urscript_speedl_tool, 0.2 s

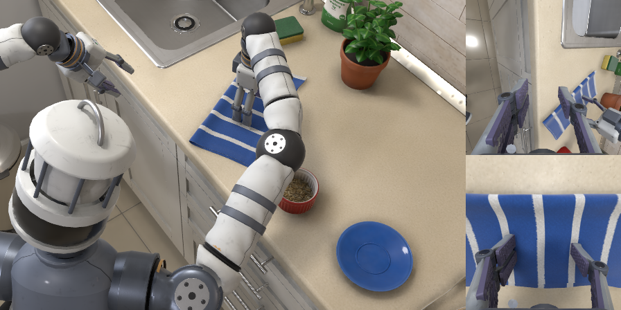R 79 1032 889, 0 100 0, 46 0 89, 80. L -214 935 874, 46 82 35, 65 -57 49, 45. Camera 1048, 3 81 59, 100 -4 0

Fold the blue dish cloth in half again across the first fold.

speedl(in_tool([0.002, -0.013, 0.000, 0.01, 0.01, 0.71]), a=5) # right
rq_move(85) # right
speedl(in_tool([0.000, 0.000, 0.000, 0.00, 0.00, 0.00]), a=5) # left
rq_move(160) # left
